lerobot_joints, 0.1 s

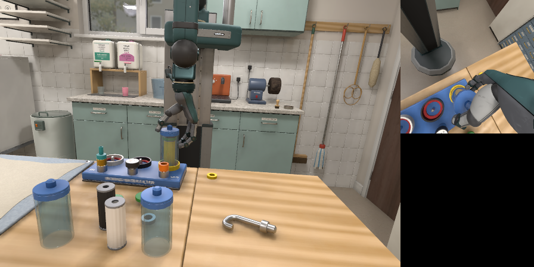R joints 4 65 109 6 -106, 446 -64 128, 12 -59 -80, -17 78 -60, 66, tips 15 8 124, 22 88 125, 4 90 125. Torso joints 980. Base. Camera 1137 -35 325, -96 9 -26, 8 100 5
{"j1.pos": 4.1, "j2.pos": 65.2, "j3.pos": 109.2, "j4.pos": 5.9, "j5.pos": -106.2, "grip.pos": 69, "thumb_x.pos": 14.7, "thumb_y.pos": 7.8, "thumb_z.pos": 124.2, "index_x.pos": 21.7, "index_y.pos": 88.3, "index_z.pos": 125.3, "middle_x.pos": 3.9, "middle_y.pos": 89.6, "middle_z.pos": 124.9, "t1.pos": 980.0, "forward.pos": 0.0, "left.pos": 0.0, "turn_left.pos": 0.0}

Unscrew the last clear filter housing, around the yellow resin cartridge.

{"j1.pos": 4.3, "j2.pos": 65.3, "j3.pos": 109.0, "j4.pos": 5.9, "j5.pos": -105.4, "grip.pos": 71, "thumb_x.pos": 14.7, "thumb_y.pos": 5.8, "thumb_z.pos": 124.2, "index_x.pos": 21.6, "index_y.pos": 90.3, "index_z.pos": 125.3, "middle_x.pos": 3.9, "middle_y.pos": 91.6, "middle_z.pos": 124.9, "t1.pos": 980.0, "forward.pos": 0.1, "left.pos": 0.0, "turn_left.pos": 0.0}
